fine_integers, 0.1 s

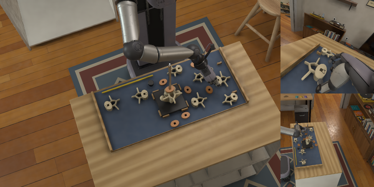R 461 126 835, 1 45 -89, 100 -2 0, 36, tips 13 6 95, 12 74 97, 5 36 62, -9 34 55. Base. Camera 1181 -386 2475, -43 8 -90, 33 94 -7
46119,12573,83467,-19757,-19428,-4742,3632,1267,608,9492,1242,7384,9659,518,3615,6220,-878,3399,5548,0,0,0

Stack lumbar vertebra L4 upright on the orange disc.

46349,13416,81409,-19752,-19433,-4745,3828,1267,408,9592,1245,7456,9691,519,3616,6230,-877,3393,5493,-4,9,1
